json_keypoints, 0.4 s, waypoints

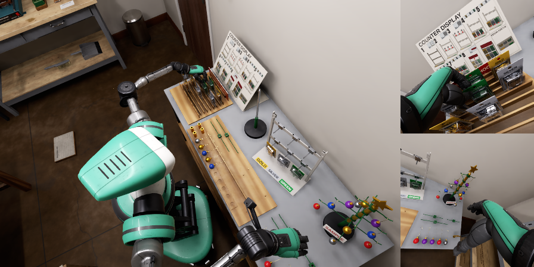R 506 -309 433, 0 0 -100, 100 0 0, 96, tips 15 -12 123, 21 106 124, 4 106 125, -13 107 122, -28 104 102. L 348 701 110, 21 -7 -98, -93 -31 -18, 0, tips 15 -41 124, 23 -52 125, 7 -52 126, -10 -42 57, -22 -42 51. Base. Camera 354 -392 1301, -5 51 -86, 98 -12 -13
{"right": {"points": [506.2, -308.8, 553.4, 448.3, -308.9, 433.3, 564.3, -308.8, 433.5], "thumb": [14.9, -12.0, 123.1], "index": [21.1, 105.6, 124.2], "middle": [3.9, 106.3, 125.3], "ring": [-12.5, 106.7, 121.6], "little": [-28.2, 104.4, 102.2]}, "left": {"points": [323.1, 709.5, 227.4, 339.0, 697.9, 108.6, 357.7, 704.1, 112.1], "thumb": [15.1, -40.8, 123.9], "index": [23.2, -52.5, 125.1], "middle": [6.5, -52.0, 125.5], "ring": [-10.2, -41.5, 56.6], "little": [-21.7, -41.6, 51.4]}, "base": [0.0, 0.0, 0.000]}

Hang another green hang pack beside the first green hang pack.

{"right": {"points": [505.9, -309.3, 553.3, 448.1, -309.3, 433.3, 564.1, -309.3, 433.4]}, "left": {"points": [322.6, 709.4, 238.9, 338.5, 697.8, 120.1, 357.2, 704.0, 123.6], "thumb": [16.3, -53.7, 119.0], "index": [21.7, -46.1, 122.9], "middle": [5.7, -44.8, 122.0], "ring": [-10.5, -41.5, 56.8], "little": [-21.2, -41.4, 51.4]}}
